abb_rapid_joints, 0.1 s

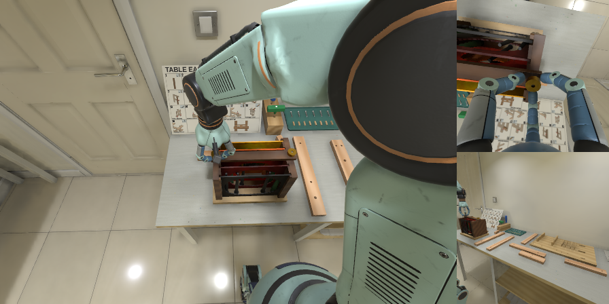R joints -37 18 108 -6 49 -32, 365 268 230, 1 -1 -100, 30 95 -1, 31, tips 0 -24 146, 20 12 146, -20 12 147. Torso joints 302. Base. Camera 40 213 742, 54 3 -84, 5 -100 0
MoveAbsJ [-36.8,18.3,108.2,-5.9,49.0,-32.0], vmax, fine, tool0;
g_MoveTo 30.7;
Set_thumb [0.0,-23.6,146.3];
Set_index [19.7,11.7,146.3];
Set_middle [-20.4,11.7,146.5];
Set_torso [302.5];
Set_base [0.0,0.0,0.0];

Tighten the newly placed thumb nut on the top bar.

MoveAbsJ [-36.8,18.3,108.2,-5.9,49.0,-33.0], vmax, fine, tool0;
g_MoveTo 30.9;
Set_thumb [0.0,-22.8,146.3];
Set_index [19.9,11.7,146.2];
Set_middle [-20.5,11.7,146.5];
Set_base [0.0,-0.1,0.0];
